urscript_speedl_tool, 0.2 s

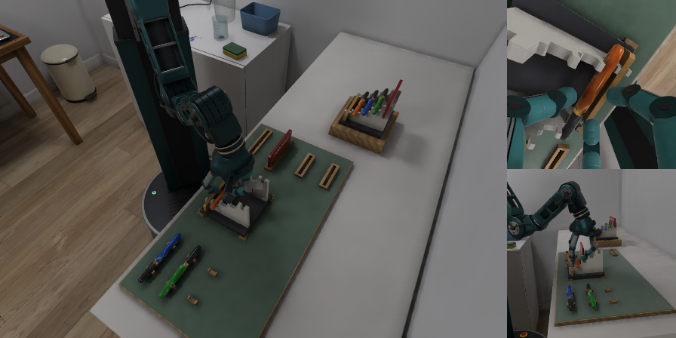R -67 607 443, -20 97 14, -82 -24 52, 35, tips 0 -26 153, 23 13 153, -22 13 153. Base. Camera 1526, 0 77 63, 100 0 0

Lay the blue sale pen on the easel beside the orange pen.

speedl(in_tool([0.004, 0.002, -0.036, 0.00, 0.00, 0.00]), a=5)
rq_move(194)
set_thumb([0.000, 0.000, 0.000])
set_index([0.000, 0.000, 0.000])
set_middle([0.000, 0.000, 0.000])
set_base([0.000, 0.000, 0.00])
